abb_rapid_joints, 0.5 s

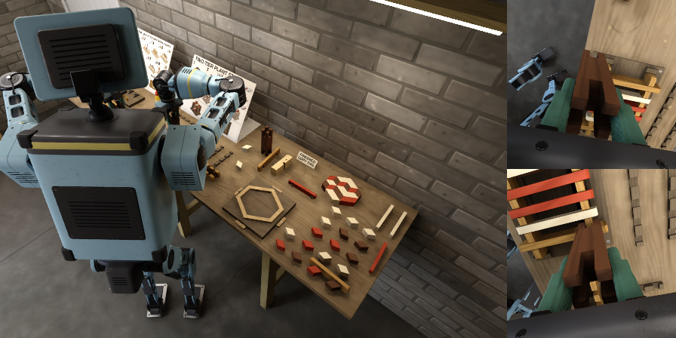R joints 114 27 -96 103 -86 86 -154, 453 -85 149, 0 0 -100, 76 -64 0, 36. L joints 119 37 -93 105 -81 91 -62, 462 153 202, 0 0 -100, 77 -64 0, 36. Torso joints 470. Base. Camera -680 -474 1076, 67 1 -74, 2 -100 0
T_ROB_R: MoveAbsJ [113.8,26.6,-95.6,103.0,-85.8,86.1,-153.9], vmax, fine, tool0;
T_ROB_R: g_MoveTo 35.8;
T_ROB_L: MoveAbsJ [119.1,36.7,-93.4,105.1,-80.9,90.8,-61.6], vmax, fine, tool0;
T_ROB_L: g_MoveTo 35.8;
Set_torso [469.6];
Set_base [0.0,0.0,0.0];

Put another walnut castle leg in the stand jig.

T_ROB_R: MoveAbsJ [112.6,26.6,-96.2,103.0,-87.3,85.0,-153.8], vmax, fine, tool0;
T_ROB_R: g_MoveTo 25.8;
T_ROB_L: MoveAbsJ [119.1,36.7,-93.4,105.0,-80.9,90.8,-61.6], vmax, fine, tool0;
T_ROB_L: g_MoveTo 25.8;
